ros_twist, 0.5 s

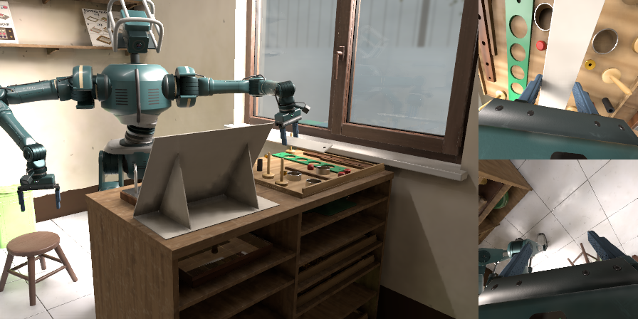R 281 -381 684, 0 0 -100, 0 -100 0, 110. L 378 585 921, -8 19 -98, 42 -89 -20, 59. Base. Camera 1867 -84 1244, -93 28 -25, 29 96 2

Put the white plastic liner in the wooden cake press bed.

right_twist: {linear: {x: 0.000, y: 0.000, z: 0.000}, angular: {x: 0.00, y: 0.00, z: 0.00}}
right_gripper: {position: 0.110}
left_twist: {linear: {x: 0.014, y: -0.076, z: 0.056}, angular: {x: -0.09, y: 0.03, z: -0.33}}
left_gripper: {position: 0.054}
cmd_vel: {linear: {x: 0.000, y: 0.000}, angular: {z: 0.000}}
